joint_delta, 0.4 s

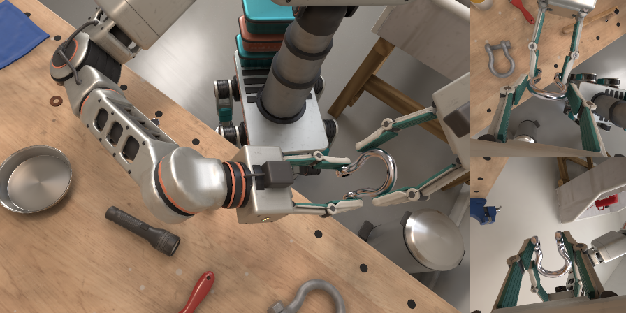R joints 51 49 -39 99 -74 78 -79, 541 -141 248, 0 96 -27, -100 0 0, 56. L joints 108 3 -84 71 -99 100 -51, 541 -108 300, 0 -35 -94, -100 0 0, 74. Torso joints 315. Camera 673 -385 715, -38 15 -91, 14 98 11

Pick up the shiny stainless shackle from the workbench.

R500500501500501500499490 L500500500501500500501489
